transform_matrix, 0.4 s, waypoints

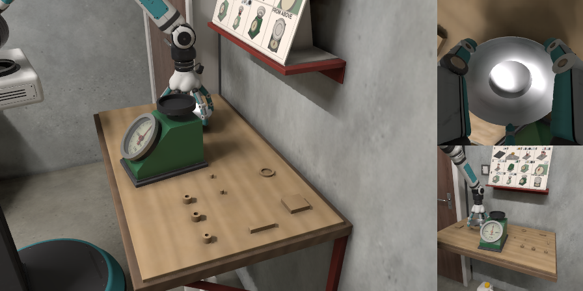R 566 -175 62, 0 0 -100, -39 -92 0, 155, tips 0 -86 147, 82 -27 147, 51 70 147, -50 68 147, -80 -26 147. Base. Camera 55 -1219 604, 45 74 -50, 85 -52 -1
matrix: 0.922 -0.387 -0.003 0.566 -0.387 -0.922 0.001 -0.175 -0.004 0.001 -1.000 0.062; gripper: 0.155; thumb: 0.000 -0.086 0.147; index: 0.082 -0.027 0.147; middle: 0.051 0.070 0.147; ring: -0.050 0.068 0.147; little: -0.080 -0.026 0.147
base: 0.000 0.000 0.000

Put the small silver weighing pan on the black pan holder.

matrix: 0.922 -0.387 0.009 0.544 -0.387 -0.922 -0.003 -0.183 0.009 -0.001 -1.000 0.142; gripper: 0.141; thumb: 0.000 -0.081 0.149; index: 0.072 -0.023 0.150; middle: 0.046 0.062 0.150; ring: -0.044 0.061 0.149; little: -0.071 -0.023 0.150
